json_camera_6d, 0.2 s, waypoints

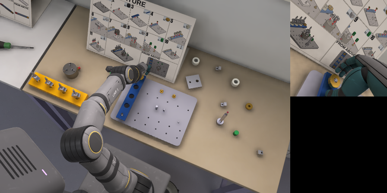R -20 -82 1182, -1 38 93, 66 -70 29, 42, tips 12 12 104, 18 67 105, 3 67 105. Base. Camera 1126, 1 -38 -93
{"arm": {"position": [-0.020, -0.082, 1.182], "rotation": [-0.754, -0.611, 0.241, 0.656, -0.696, 0.291], "gripper": 0.042, "thumb": [0.012, 0.012, 0.104], "index": [0.018, 0.067, 0.105], "middle": [0.003, 0.067, 0.105]}, "base": [0.000, 0.000, 0.000]}

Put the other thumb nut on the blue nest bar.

{"arm": {"position": [-0.020, -0.087, 1.170], "rotation": [-0.754, -0.611, 0.241, 0.656, -0.696, 0.291], "gripper": 0.042, "thumb": [0.012, 0.012, 0.104], "index": [0.018, 0.067, 0.105], "middle": [0.003, 0.067, 0.105]}, "base": [0.000, 0.000, 0.000]}
